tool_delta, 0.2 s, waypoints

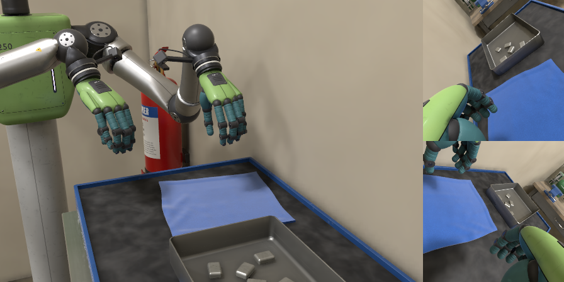R -206 304 852, 2 100 -2, 75 -3 -66, 60, tips 15 10 124, 21 84 126, 4 85 125, -12 85 122, -27 91 109. L 11 302 894, 5 100 -1, -44 3 90, 59, tips 15 -10 124, 21 -84 126, 4 -85 125, -12 -85 122, -27 -91 109. Camera 1396, 0 34 94, 100 1 0

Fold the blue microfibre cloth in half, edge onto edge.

R540511518498500499487t500505500i500495500m500495500r500495500l500489501 L468508518502497504487t500495500i500505500m500505500r500505500l500511501
